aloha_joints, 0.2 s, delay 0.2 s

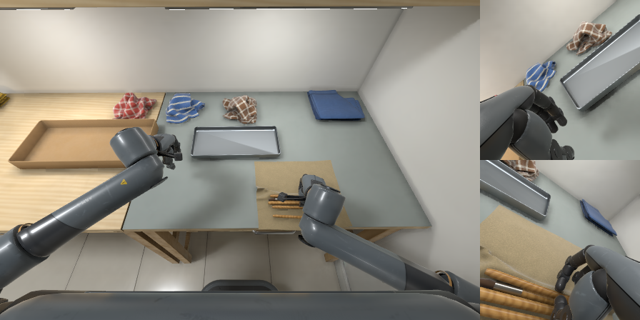R joints -3 53 -48 129 -8 -77 83, 414 -204 15, 0 0 -100, 95 -32 0, 0, tips 17 34 107, 25 55 109, 6 45 65, -13 42 58. L joints 8 55 -34 127 19 -71 55, 509 216 90, 0 0 -100, -100 0 0, 29, tips 17 -24 123, 26 -70 125, 6 -70 124, -13 -40 66. Torso joints 664. Base. Head 0 54. Camera 123 0 629, 58 0 -81, 0 -100 0
[0.146, 0.958, -0.599, 2.208, 0.330, -1.237, 0.963, 0.31, 0.017, -0.024, 0.123, 0.026, -0.070, 0.125, 0.006, -0.070, 0.124, -0.013, -0.040, 0.066, -0.056, 0.924, -0.840, 2.253, -0.131, -1.343, 1.453, 0.00, 0.017, 0.034, 0.107, 0.025, 0.055, 0.109, 0.006, 0.045, 0.065, -0.013, 0.042, 0.058, 0.664, 0.000, 0.000, 0.000, 0.000, 0.949]

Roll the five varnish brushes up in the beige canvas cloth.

[0.159, 0.873, -0.736, 2.272, 0.176, -1.342, 1.059, 0.31, 0.017, -0.024, 0.123, 0.025, -0.070, 0.125, 0.006, -0.070, 0.124, -0.013, -0.040, 0.066, -0.057, 0.923, -0.842, 2.250, -0.133, -1.339, 1.454, 0.09, 0.018, 0.029, 0.107, 0.026, 0.063, 0.109, 0.006, 0.045, 0.071, -0.013, 0.040, 0.064, 0.665, 0.000, 0.000, 0.000, 0.000, 0.950]
